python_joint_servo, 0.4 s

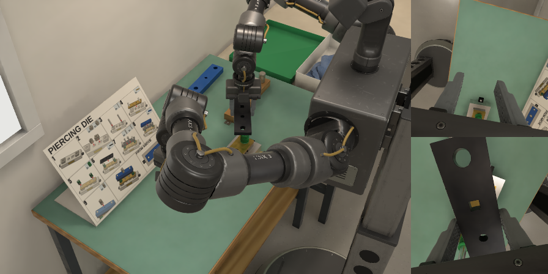R joints 106 11 -106 123 -71 6 86, 402 -80 1052, 0 0 -100, -91 -42 0, 56. L joints 136 56 -124 132 -78 21 63, 390 370 1156, 0 0 -100, 99 -13 0, 45. Torso joints 830. Base. Camera -41 1043 2119, 33 -63 -70, -89 -45 -2
right.servo_j([1.849, 0.187, -1.851, 2.141, -1.236, 0.113, 1.498])
right.gripper.move(0.056)
left.servo_j([2.375, 0.979, -2.169, 2.309, -1.360, 0.373, 1.108])
left.gripper.move(0.045)
torso.move(0.830)
base.move(0.000, 0.000, 0.000)

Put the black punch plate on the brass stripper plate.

right.servo_j([1.842, 0.023, -1.872, 2.004, -1.195, 0.121, 2.026])
right.gripper.move(0.045)
left.servo_j([2.380, 0.979, -2.167, 2.313, -1.362, 0.378, 1.111])
torso.move(0.829)
